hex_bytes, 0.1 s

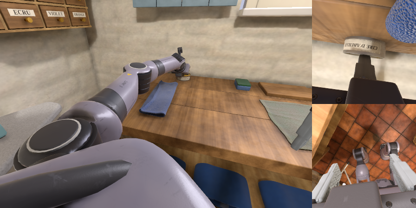R 271 178 125, 0 100 0, 45 0 -89, 94. L 162 280 827, 31 54 78, -92 -2 38, 0. Camera 327, 0 52 86, 100 0 0

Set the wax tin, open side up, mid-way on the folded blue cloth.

80080080080080080000080F800809800800800FFF
